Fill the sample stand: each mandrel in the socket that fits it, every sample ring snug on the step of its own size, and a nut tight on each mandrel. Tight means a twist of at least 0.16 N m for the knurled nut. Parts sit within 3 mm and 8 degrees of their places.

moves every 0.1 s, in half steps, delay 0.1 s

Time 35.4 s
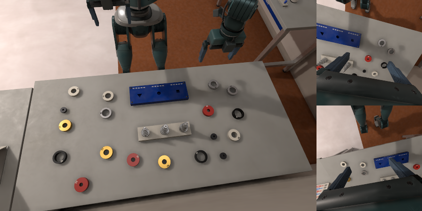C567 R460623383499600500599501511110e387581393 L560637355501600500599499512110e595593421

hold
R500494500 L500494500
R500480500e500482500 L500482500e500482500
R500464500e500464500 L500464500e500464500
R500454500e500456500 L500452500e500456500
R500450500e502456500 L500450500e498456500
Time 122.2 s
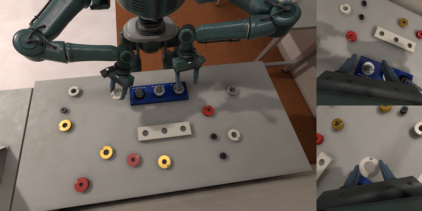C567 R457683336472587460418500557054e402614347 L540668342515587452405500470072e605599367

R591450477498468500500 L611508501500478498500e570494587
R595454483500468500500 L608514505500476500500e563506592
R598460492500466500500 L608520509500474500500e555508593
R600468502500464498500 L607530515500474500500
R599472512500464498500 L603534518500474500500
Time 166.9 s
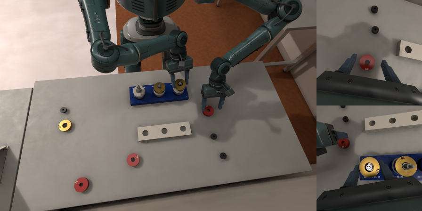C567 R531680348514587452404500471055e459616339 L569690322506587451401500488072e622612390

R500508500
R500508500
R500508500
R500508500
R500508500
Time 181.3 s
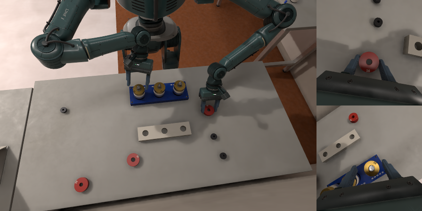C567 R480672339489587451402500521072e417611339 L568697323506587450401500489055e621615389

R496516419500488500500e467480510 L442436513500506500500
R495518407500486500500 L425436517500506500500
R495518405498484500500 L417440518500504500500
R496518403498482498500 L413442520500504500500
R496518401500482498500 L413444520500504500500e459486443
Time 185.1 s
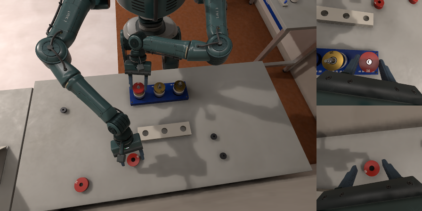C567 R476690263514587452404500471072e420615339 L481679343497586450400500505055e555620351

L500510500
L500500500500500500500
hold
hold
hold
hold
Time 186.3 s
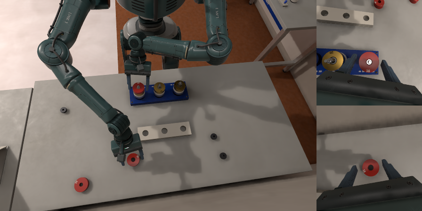C567 R475696264514587452404500471072e420619340 L481679343498587450400500506072e555620351

R500528500500500500471 L500466500
R500516500 L502462500
R500504500 L502466500
L500478500
hold
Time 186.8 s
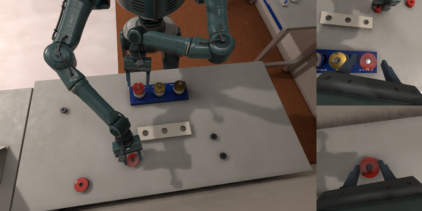C567 R475702264514587452404500471055e422621340 L481671343497587450400500505072e556616350

hold
hold
L516498488
R500496500 L537496476
R502482502 L559494465500498500500
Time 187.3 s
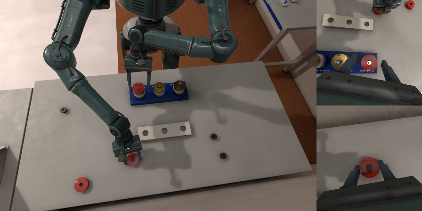C567 R475701264514587452404500471055e421621340 L485670340498587450400500505072e560615350

R507464509 L574492456
R520454533 L585492450500496500500
R537454557 L589494446498496500500
R546458570 L589496446498496500500e587478527
R551466579e496476498 L589500446500496500500
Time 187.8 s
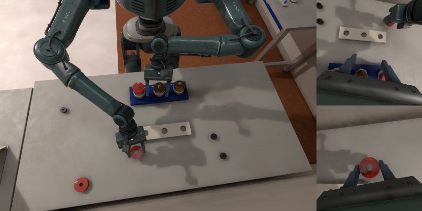C567 R481691273514587452404500471055e418616340 L505668328499587450400500503072e579612353

R551470581 L589502446500494500500
R553472581 L591506446500494500484
R554474583 L591510446500494500500
R554474583 L589512446500494500500
R553472581e531488490 L587518448500494500500
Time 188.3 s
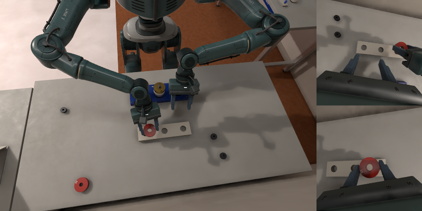C567 R497683298514586452404500472055e420612339 L532670311501587450400500497056e602609365

R553472581 L587524448500494500500
R553472581 L587530448498494500500
R553472581 L585534450498494500500e523504523
R552472583 L583538450500496498500
R552474583 L581540449500496498500
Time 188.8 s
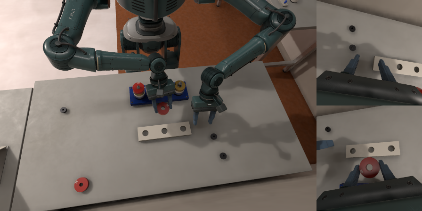C567 R512675320514586451404500472055e432610336 L556679297504587450400500492056e610611372

R553474581502500500500 L576542455500496500500
R553474581e573492499 L569542460500496500500
R553476581e580492504 L550538472
R551480579 L528530483498498500500
R541500563 L511518493
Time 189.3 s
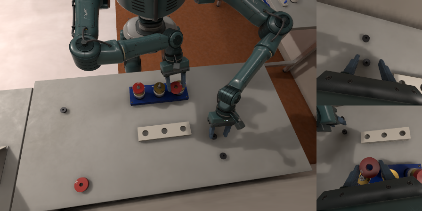C567 R527668342514586452404500472055e452609336 L572689288506587451401500489056e610615373

R529520546
R513532524
R503532506
R500518498
R500506500
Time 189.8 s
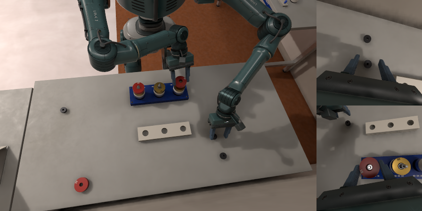C567 R530674348514587452404500472055e459613338 L572690287506587450401500489056e610616373

hold
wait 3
R502500500
R502504500
R502508502
R500508502
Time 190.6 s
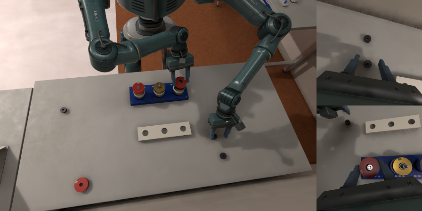C567 R531675348514587452404500472055e459614338 L572690287506587450401500489056e610615373

R500508500
R500508500
R500510500
R500510500
R500510500
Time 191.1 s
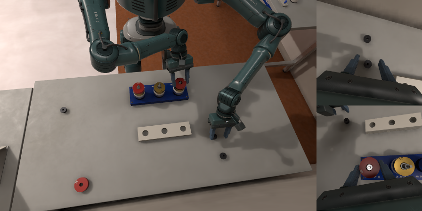C567 R531678348514586452404500472055e459615338 L572690287506587450401500489056e610616373

R500508500
R500508500
R500508500
R500510500
R500512500
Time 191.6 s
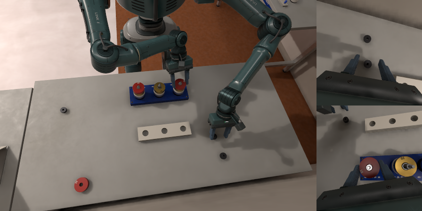C567 R531679348514586452404500471055e459616339 L572690287506586450401500489056e610615373

R500500500
hold
hold
hold
hold
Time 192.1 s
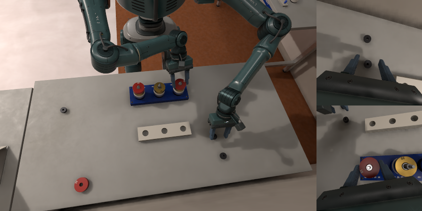C567 R531679348514586452404500471054e459616339 L572690287506587450401500489056e610616373

hold
R500500500500500500512
hold
hold
hold
R500496500500500500505
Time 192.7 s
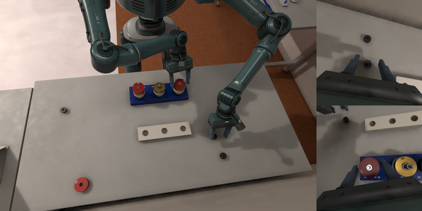C567 R531679348514586452404500471066e459616339 L572690287506587450401500489056e610615373

R500478500
R495458491498504500500
R480448465498506500500
R465448439498506502500
R455464420496506500500
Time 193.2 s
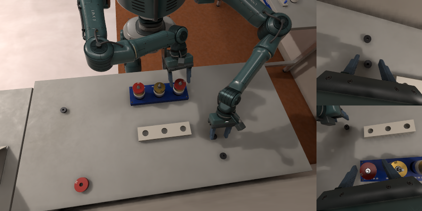C567 R527669341512586450403499475071e453610336 L572690287506586450401500489056e610615373

R450482409496506500500
R447492405496508500500
R447494405496508500500e432486500
R447496405496506500500e435486502
R447498405496506500500e441490505
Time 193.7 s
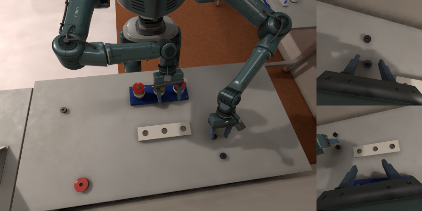C567 R512666316510584447402499481071e434606335 L572690287506586450401500489056e610615373

R447498405496506500500e449492506
R445496405496506500500
R443498406498506500500
R443496408496506500500
R440498412496506500500
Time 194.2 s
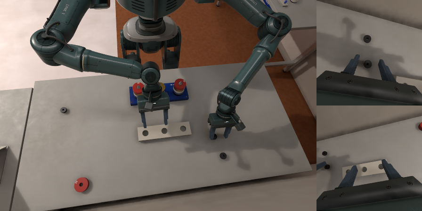C567 R497665290507583444401499487071e422605337 L572690287506587450401500489056e610615373

R436500412496506500500
R432500413496506500500
R429500417496506500500e477494507
R425500422496506500500e477496507
R422502426496506500500
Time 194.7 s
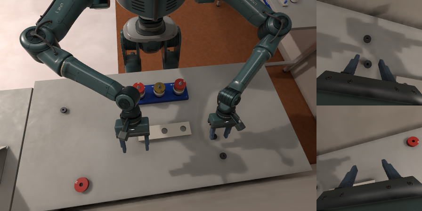C567 R479665269504581442400499492071e416605339 L572690287506587450401500489056e610615373

R418506430496508500500
R413504435496508500500
R406508444496508500500
R405508450494508499500
R401510454494508499500e476506511
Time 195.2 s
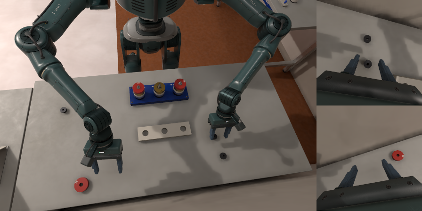C567 R453667250500579438400499499071e408608342 L572690287506587450401500489056e610616373

R400514458496506500500e483506508
R404522462496506500500
R412532465496508500500
R429544473
R452552480498504500500
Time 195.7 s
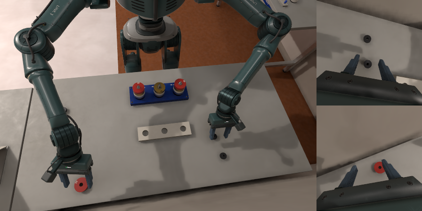C567 R428675240497577436400500505071e406613344 L572690287506587450401500489056e610615373

R471558486
R485560492
R490554497
R496542500
R498522500
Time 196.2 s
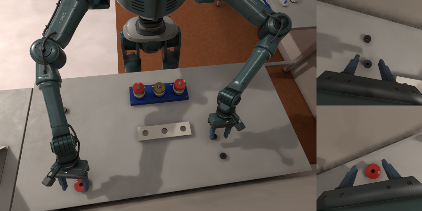C567 R423689239496577436400500506071e412621343 L572690287506587450401500489056e610615373

hold
hold
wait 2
R500512504
R497526508
R497538510
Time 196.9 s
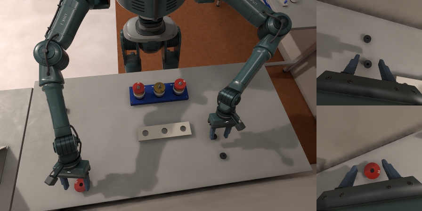C567 R423693239496577436400500506071e413623343 L572690287506587450401500489056e610615373

R497542508
R499538506
R500528502
R500516500
hold
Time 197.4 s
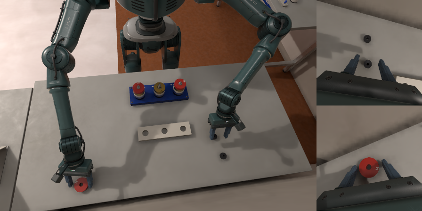C567 R422701241496577436400500506071e417628344 L572690287506587450401500489056e610615373

hold
R500500500500500500472
hold
hold
hold
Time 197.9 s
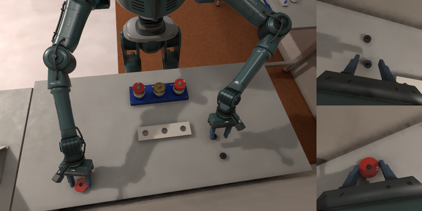C567 R423701240496577436400500506056e417628344 L572690287506587450401500489056e610615373

hold
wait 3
R503480504500498500500
R509462511
R524454531500498500500
R542458553500496500500
